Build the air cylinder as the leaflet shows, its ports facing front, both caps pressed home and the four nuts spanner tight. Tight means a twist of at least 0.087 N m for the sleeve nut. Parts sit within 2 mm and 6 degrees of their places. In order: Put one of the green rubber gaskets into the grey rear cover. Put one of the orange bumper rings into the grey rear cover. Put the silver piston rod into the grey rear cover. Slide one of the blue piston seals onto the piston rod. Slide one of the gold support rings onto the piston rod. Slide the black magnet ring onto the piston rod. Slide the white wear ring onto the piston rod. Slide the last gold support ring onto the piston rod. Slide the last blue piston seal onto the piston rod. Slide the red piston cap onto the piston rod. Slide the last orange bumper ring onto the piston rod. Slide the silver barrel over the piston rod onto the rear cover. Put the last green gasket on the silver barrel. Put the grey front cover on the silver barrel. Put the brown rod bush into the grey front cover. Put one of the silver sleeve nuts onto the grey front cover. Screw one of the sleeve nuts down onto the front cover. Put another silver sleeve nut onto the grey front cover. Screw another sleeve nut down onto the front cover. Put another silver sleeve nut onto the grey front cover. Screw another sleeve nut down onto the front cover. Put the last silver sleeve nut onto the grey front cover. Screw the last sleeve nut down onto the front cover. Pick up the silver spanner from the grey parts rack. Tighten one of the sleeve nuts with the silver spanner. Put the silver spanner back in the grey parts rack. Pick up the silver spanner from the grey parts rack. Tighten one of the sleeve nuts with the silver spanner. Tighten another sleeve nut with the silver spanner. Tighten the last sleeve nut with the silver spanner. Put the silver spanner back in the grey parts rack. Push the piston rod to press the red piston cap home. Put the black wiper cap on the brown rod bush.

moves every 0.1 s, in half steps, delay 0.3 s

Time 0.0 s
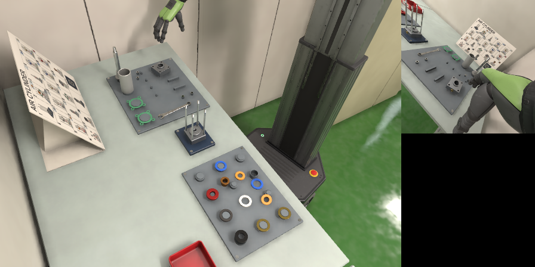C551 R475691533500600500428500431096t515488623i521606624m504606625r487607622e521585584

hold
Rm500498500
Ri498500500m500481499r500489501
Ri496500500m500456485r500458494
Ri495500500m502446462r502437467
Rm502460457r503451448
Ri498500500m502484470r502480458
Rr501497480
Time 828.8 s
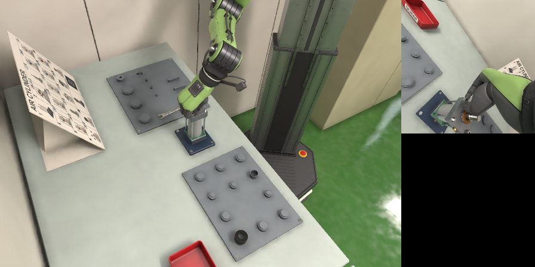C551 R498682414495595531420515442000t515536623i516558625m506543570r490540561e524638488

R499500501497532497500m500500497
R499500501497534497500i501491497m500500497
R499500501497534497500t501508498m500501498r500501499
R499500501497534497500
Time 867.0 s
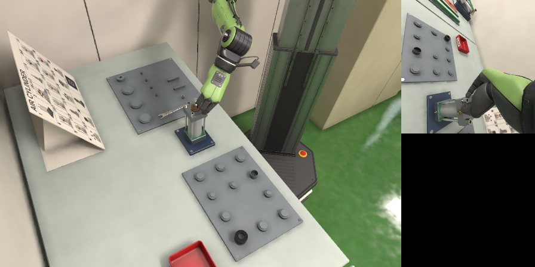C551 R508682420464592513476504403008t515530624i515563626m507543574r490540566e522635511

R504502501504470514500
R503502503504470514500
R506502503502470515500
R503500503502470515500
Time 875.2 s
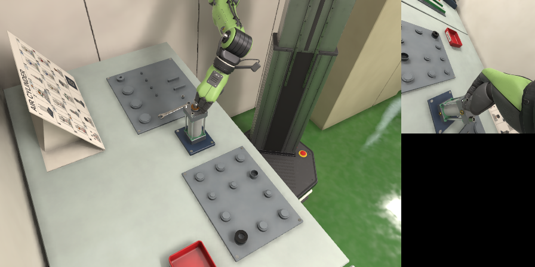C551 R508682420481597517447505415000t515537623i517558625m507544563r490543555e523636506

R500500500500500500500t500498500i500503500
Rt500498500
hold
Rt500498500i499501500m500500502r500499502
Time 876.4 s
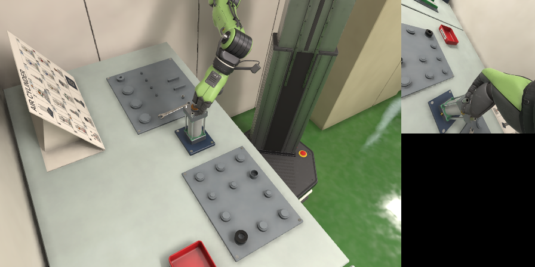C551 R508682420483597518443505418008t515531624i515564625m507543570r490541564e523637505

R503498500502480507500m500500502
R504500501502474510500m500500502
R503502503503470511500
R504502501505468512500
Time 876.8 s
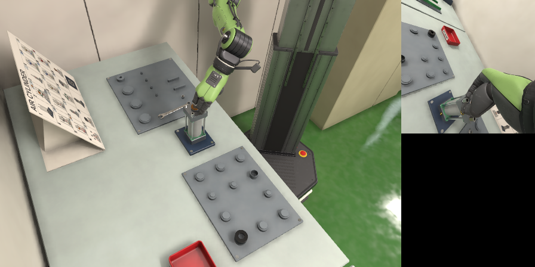C551 R508682420479596517450504414009t515530625i515564625m507543572r490540566e523636507

R504500501505468512500
R504500501504468514500
R503500500504468514500
R504502501504468514500
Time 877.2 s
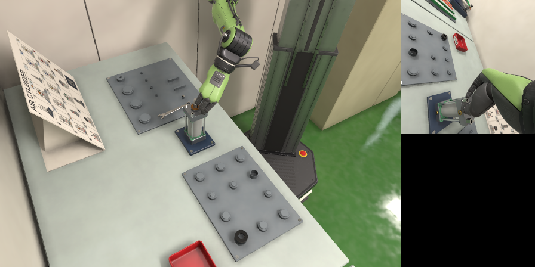C551 R508682420467593514470504405009t515530625i515564625m507543574r490540566e523635510

R503502503504470514500
R503502503504470514500
R504502501502470515500
R506502503502470515500
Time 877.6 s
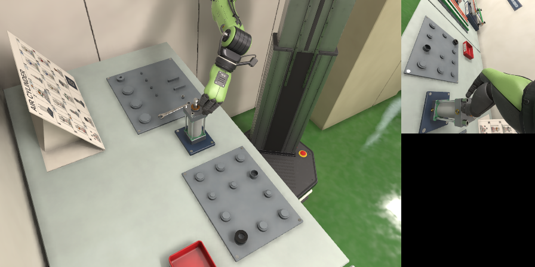C551 R508682420455589508492505400009t515530625i515564625m507543574r490540566e522634513

R504500501502470515500
R503502503502470515500
R503502503502474515500t500503499i500499500
R503502503502480513500t501508498i501494499m500500499r500500499
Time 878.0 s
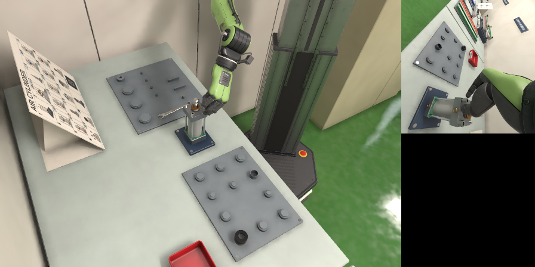C551 R508682420445584499514507401009t515530625i515564625m507543574r490540566e521632516

R501502501502488507500t500502500i500499500m500501501r499500500
R500502500500494503500t500505499i500496499m500500499r500500499
R500500500t500508498i501492498m500500497r500500497
Rt500498501i500501501m500500501r500500501
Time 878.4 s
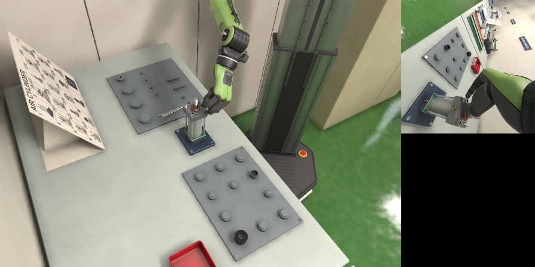C551 R508682420439579491528511404003t515534624i516560625m507543573r490540566e521631518

Rt500499500i500502500
Rt500504499i500497499m500500501r500500501
Rt501512497i502489497m500500497r500500497
Rt501512497i502489497
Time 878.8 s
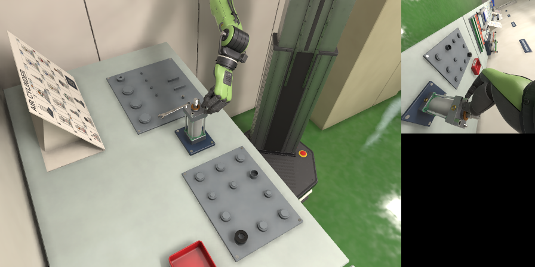C551 R508682420439578490528510405002t515534624i516560625m507543573r490540565e521631519

R501500499500504497500m500500497r500500497
R501500499500510494500t501511496i501490496m500500497r500500497
R500500497498516490500t501511496m500500497
R498498496498524487500m500500497r500501497
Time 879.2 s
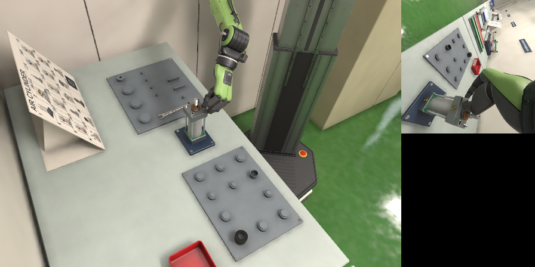C551 R508682420439579491527510404000t515537624i516558625m507543571r490540563e521631519

R497498497498528485500m500500497r500501497
R497498497498530485500
R497498497498530485500m500500497r500501498
R497498497498530485500
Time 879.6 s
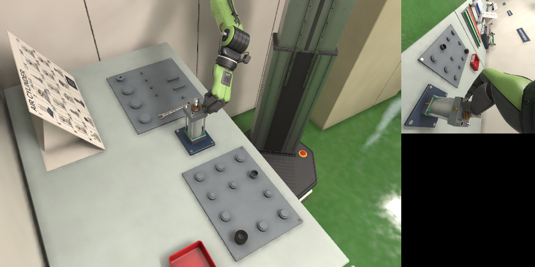C551 R508682420445584499513507401000t515537624i516558624m507544567r490541559e521632516

R497498497496530486500
R497498497495532485500m500501498r500501499
R497498497496532486500
R497498497496532486500
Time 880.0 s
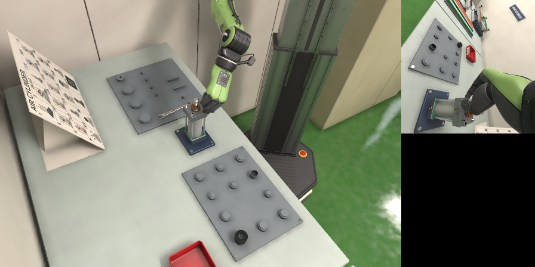C551 R508682420456589508492505400000t515537624i516558624m507544564r490542557e522634513

R499500499496530486500
R499500499495530488500
R496498499497532489500
R496498499497534489500
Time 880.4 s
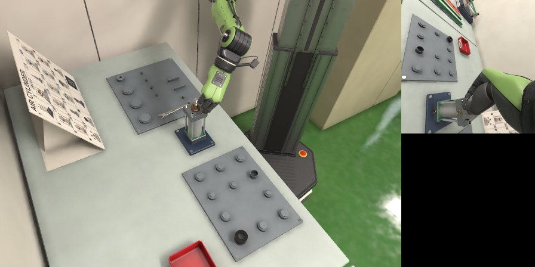C551 R508682420468594514470503405000t515537624i516558624m507545563r490543556e523635510

R499500499498530490500
R499500499497524492500
R500498500498516496500t501505499i501495499
R500498500t501500500i500500501
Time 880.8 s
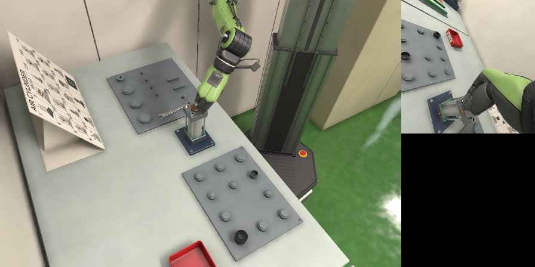C551 R508682420480596517449505414000t515537623i516558624m507545562r490543556e523636506

R500500500t500498500i500501500
R500500500500500500500t500497500i500502499
hold
hold
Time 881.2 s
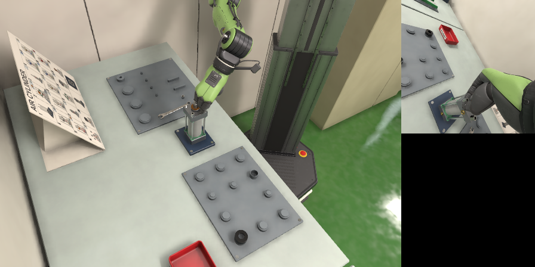C551 R508682420483597518443505418001t515535624i516559625m507545562r490543556e523637505

R500500500500496503500t500498500m500500502r500499502
R501500501502488504500t500497500i499502501m500499507r500499505
R503500500502480507500i499502501m499499505r500498506
R503498500502472510500i499502501m499498505r500498506
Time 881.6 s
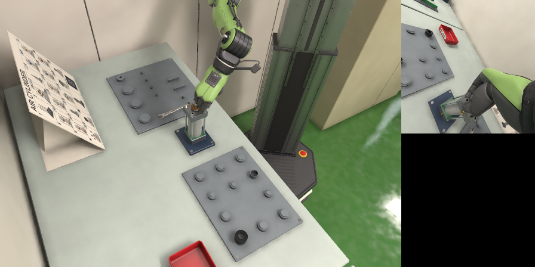C551 R508682420483597518444505417004t515533624i516560624m507545563r490543557e523637506

R504500501503468511500m499500505r500499505
R504500501505468512500
R504502501505468512500t500499501m500501504
R504502501504468514500
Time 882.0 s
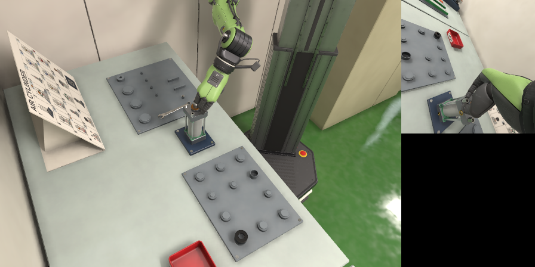C551 R508682420475595516457504410007t515531624i515563625m506542569r490540564e523636507

R504502501502470513500
R503500500504470514500
R503502503504470514500
R504500501504468514500
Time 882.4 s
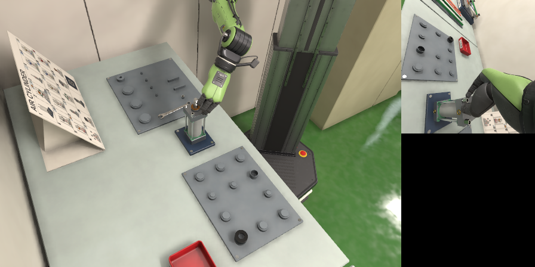C551 R508682420461592511481504402009t514530625i515563625m506543574r490540566e522634512

R504502501502470515500
R504502501502470515500
R503502503502470515500
R503502503504470517500
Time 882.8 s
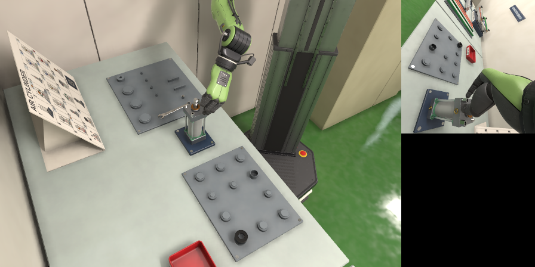C551 R508682420450587503503506400009t514530625i515563625m506543574r490540566e522633515

R503502503504474514500t501505499i501497499
R503502503503480511500t501509498i501493498m500500498r500500498
R501502501502486507500t500503499i500498499m500501500r501500500
R500500500500494503500t500504499i500496499m500500499r500500499
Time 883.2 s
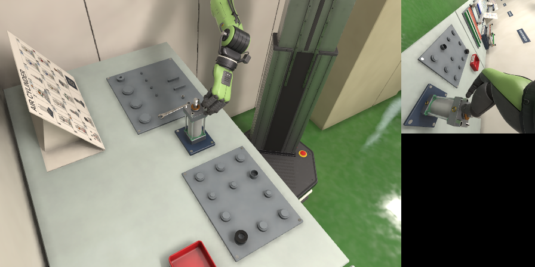C551 R508682420441580494523509403007t515531625i515563625m506543574r490540566e521632518

Rt501508497i501493498m500500497r500500497
Rt501510497i501491498
Rm500500497r500500497
Rt501509497i502492497m500500497r500500497
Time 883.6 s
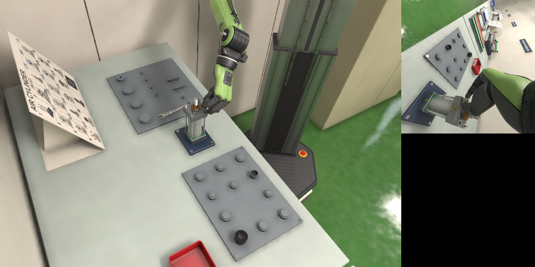C551 R508682420439578491528511405000t515536623i516559624m506544572r490540564e521631519

R501500499500504497500t501510497i502491497m500500497
R501500499500510494500m500500497r500501497
R501498499498516490500i501491497m500500497r500501497
R500498497498524487500
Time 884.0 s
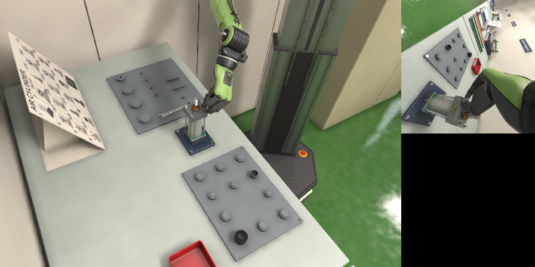C551 R508682420439579491527510404000t516536623i517558624m506544568r490540560e521631518

R498498496498528485500m500500497r500501498
R497498497496530483500
R497498497496530483500
R497498497498530485500m500501499r500501500
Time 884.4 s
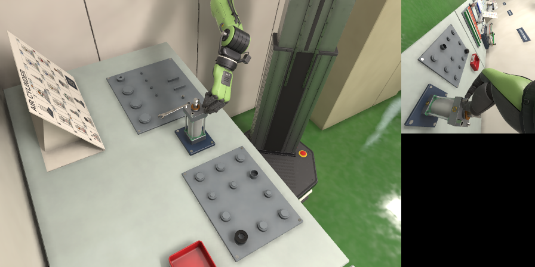C551 R508682420445584499513507401000t515537623i516557624m507544565r490542557e522632516

R497498497498530485500
R497498497496530486500
R499498499496530486500
R499498499496532486500
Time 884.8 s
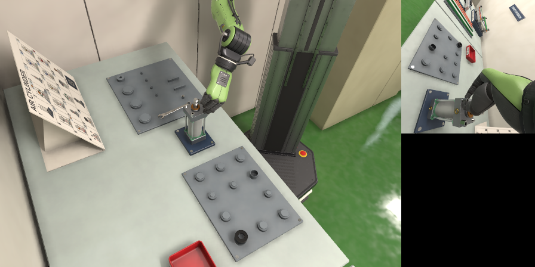C551 R508682420456589508491504400000t515537623i516557624m507545563r490543556e522634513

R496498499496532486500
R496498499497532489500
R499498499497532489500
R499500499497532489500
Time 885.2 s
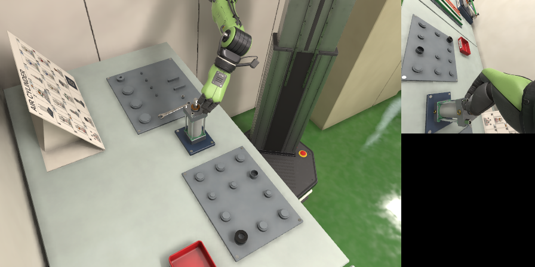C551 R508682420468594514469503405000t515537623i516558624m507545563r490543556e523635510

R497500500497530489500
R497500500497524492500
R499500499498516496500t501505499i501495499
Rt500499500i500499500
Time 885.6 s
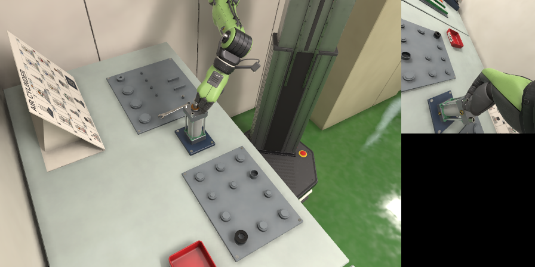C551 R508682420480596517449505414000t515537623i516558624m507545563r490543556e523636507

R500500500t500499500i500501500
Rt500498500i500502500
hold
hold
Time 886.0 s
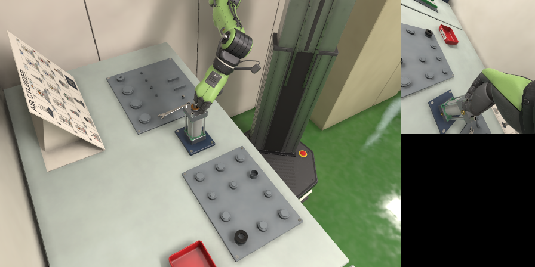C551 R508682420483597518443505418002t515535624i516558625m507545563r490543556e523637505

R500500500500500500500t500499500m500500501
Rt500498500i499502500m500500502r500498504
Rt500497500i499503500m500499507r500499505
Rt500497501m500499505r500499505
Rm500498505r500499505
Rm500498504r500499505
hold
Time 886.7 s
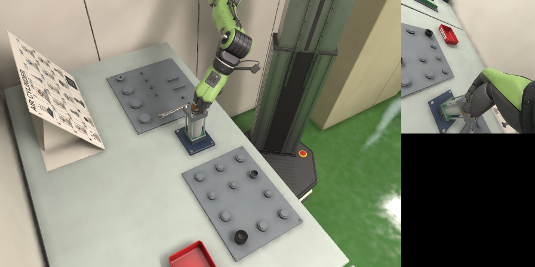C551 R508682420483597518443505418006t515532624i516562625m507544567r490542560e523637505

R503498500501496501500i500500501m500500502
R503498500502488504500
R503498500502480507500m500501501
R501500501502472510500
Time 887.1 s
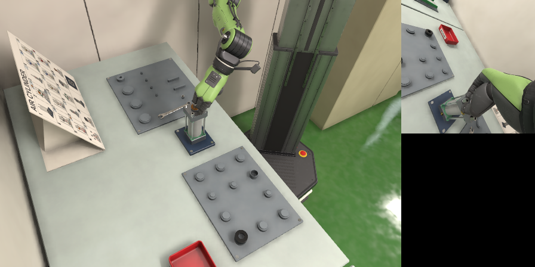C551 R508682420483597518443505418007t515530625i516563625m507542572r490541566e523637505

R504500501503468511500m499501501
R504502501503468511500m499501501
R503500500503468511500m500501501
R503502503504468514500
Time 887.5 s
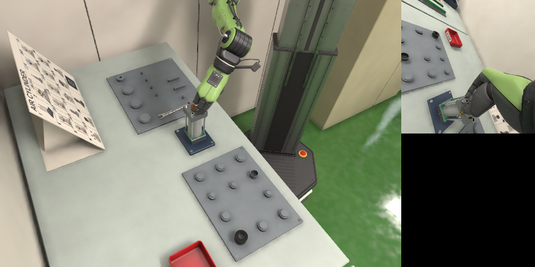C551 R508682420475595516457504410008t515530625i516563626m507542573r490541566e523636508

R504500501504468514500
R504502501504470514500
R504502501504470514500
R504502501504470514500
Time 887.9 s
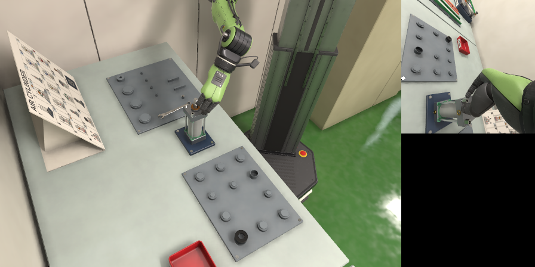C551 R508682420463592511479503402008t515530625i516563626m506543574r490541566e522634512

R504502501504470514500
R503502503502470515500
R503500503502470515500
R504502504504470517500
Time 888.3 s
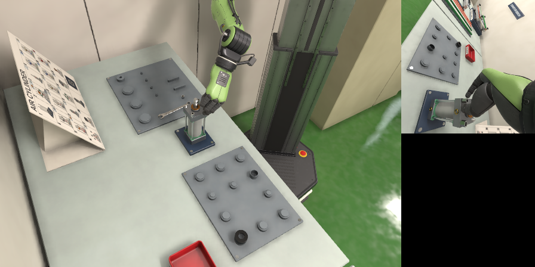C551 R508682420453588505498505400008t515530625i516563626m507543574r490541566e522633514

R504502501504474514500t501502500i500498500
R503502503502480513500
R501502501502486507500t500501500
R500500500500494503500
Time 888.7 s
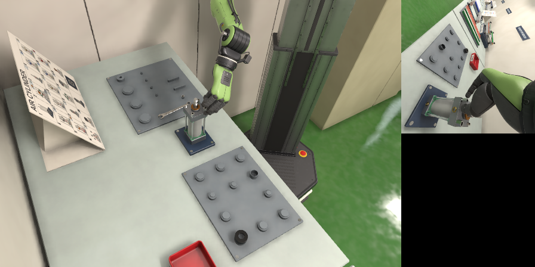C551 R508682420442581495521509403008t515530625i516563626m507543574r490541566e521632518

hold
hold
Rt500502499i500497499
Rt501506498i501493498m500500499r500500499
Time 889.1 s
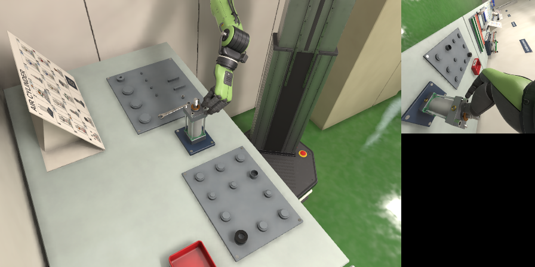C551 R508682420439578491528511405006t515532625i516561626m507543574r490541566e521631519

Rt500503500i500496500m500500501r500499500
Rt500501500i500498500
Rt500506499i501494498m500500499r500500499
Rt501511496i502489495m500500497r500500497
R500500500500504497500
R500500500500510494500t501512496i502488496m500500497r500500497
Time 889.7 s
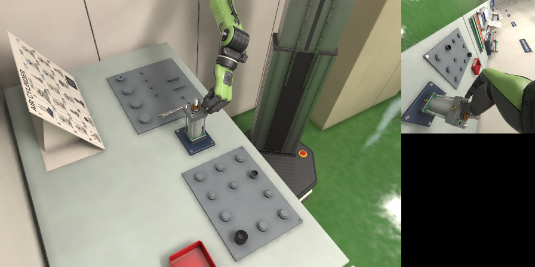C551 R508682420439578491528511405001t515534624i516558625m507543574r490540565e521631519

R500498500498516490500t501511497m500500497r500500497
R499498499498524487500m500500497
R497498497498528485500m500500497r500501497
R497498497498530485500
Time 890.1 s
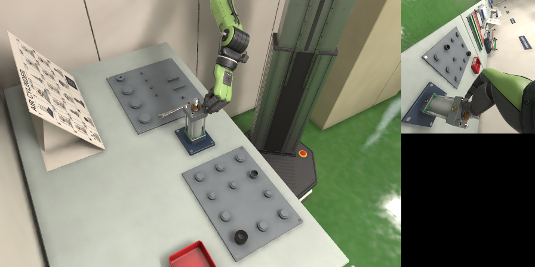C551 R508682420441581494522509403000t515536623i516557625m507544570r490540561e521631518

R499498499498530485500m500500497r500501497
R499500499498530485500
R499500499496530486500m500500497r500501498
R497498497496532486500
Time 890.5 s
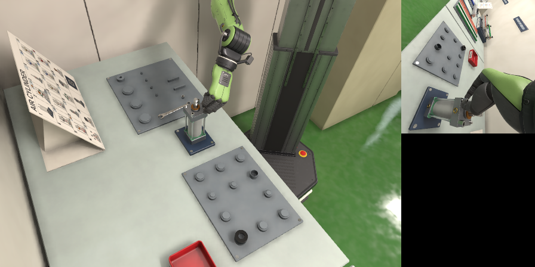C551 R508682420449586503505506400000t515536624i516557625m507544567r490541559e522633515

R496498499496532486500
R496498499496532486500m500501498r500501499
R497500500495530488500
R497500500495532488500
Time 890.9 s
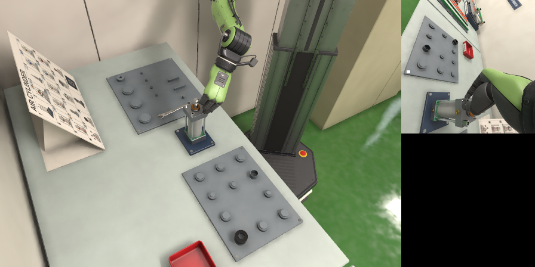C551 R508682420462592511480504402000t515536624i516557625m507544564r490542556e522635511

R497498500497532489500
R497500500497532489500
R497500500497530489500
R497498500497524492500
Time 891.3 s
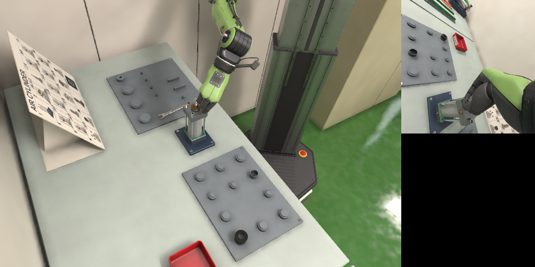C551 R508682420474595516459504409000t515537624i516557625m507545563r490543555e523636508

R500500500498516496500t501505498i501494498
R500500500t499500500i500499500
R500500500500502500500t500498500i500501500
Rt500496500i500504500
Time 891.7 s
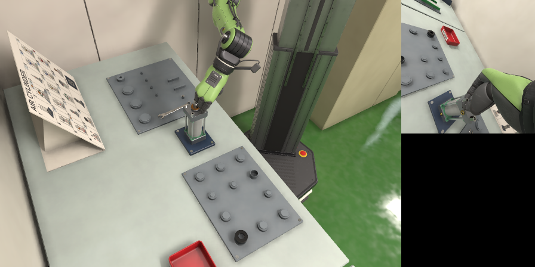C551 R508682420483597518444505417000t515536624i516557625m507545563r490543555e523637506

Rt500496500i499505500
Rt500496500i499505500m500499505r500498504
Rt500497501m500498507r500497506
Rm499499509r500498508
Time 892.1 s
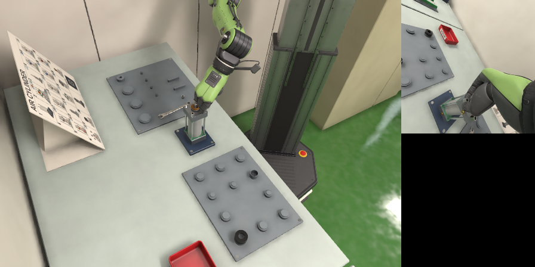C551 R508682420483597518443505418004t515534623i516560625m507545562r490543555e523637506

R501498499501496501500m499500503
R503498500502488504500t500499500i500501500m500500502r500500504
R503498500502480507500m500500502
R503500500502474510500
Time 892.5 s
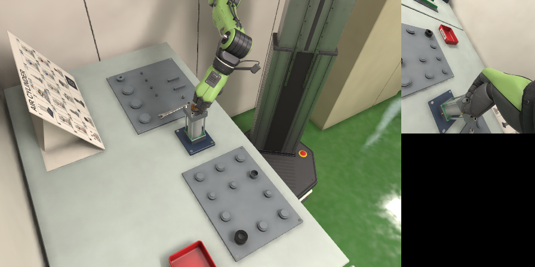C551 R508682420483597518444505417008t515530624i515563625m506543571r490540563e523637505

R504500501503468511500m500500502r500500501
R503502503505468512500
R504502501505468512500m500501501
R504502501504468514500
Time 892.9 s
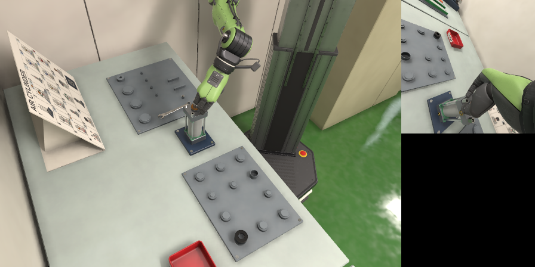C551 R508682420473595516459504409009t515530624i515564625m506543573r490540566e523636508

R504500501504468514500
R504500501504470514500
R504502501504470514500
R504502501504470514500
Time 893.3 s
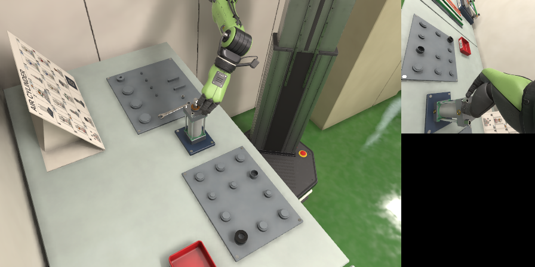C551 R508682420461591511481504402009t515530624i515564625m506544574r490540566e522634511

R503502503502470515500
R503502503502470515500
R503502503502470515500
R504502504502470515500
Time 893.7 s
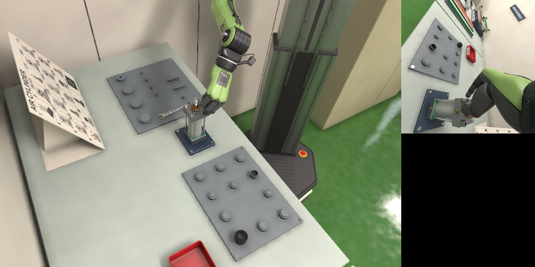C551 R508682420452587505500506400009t515530624i515564625m506544574r490540566e522634514

R503500503502474515500t501501500
R503502503502480513500t501506499i501495499m500500499r500500499
R503502500502486507500t500501500i499500500m500500501r500501500
Rt500505499i500496499m500500499r500500499
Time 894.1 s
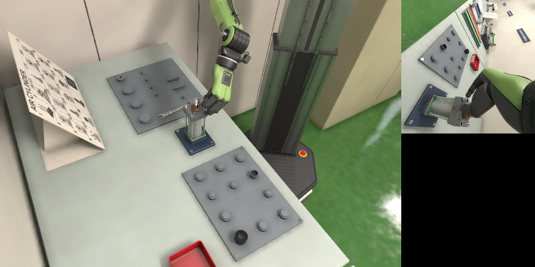C551 R508682420441581494523509403009t515530624i515564625m506544574r490540566e521631518

Rt500499501i500500501m500500501r500500501
R500500500500500500500t500502500i500498500m500499500r500499500
Rt501506498i501495498m500500498r500500498
Rt501513496i502489496m500500497r500500497
